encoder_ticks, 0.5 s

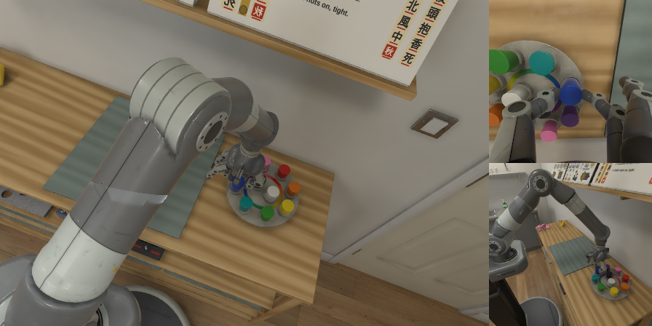R joints 20 42 0 98 -12 47 -116, 596 -192 78, 0 0 -100, 10 100 0, 34, tips 0 -30 175, 30 95 176, 0 28 177, -30 94 176. Torso joints 805. Base. Camera 85 -201 926, 57 1 -82, 29 -94 19
2277,2526,2053,3165,1907,2578,727,34,0,-30,175,30,95,176,0,28,177,-30,94,176,805,0,0,2048

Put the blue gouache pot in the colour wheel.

2270,2539,2043,3164,1921,2564,723,19,0,-16,172,30,95,176,0,8,171,-30,94,176,805,0,0,2048
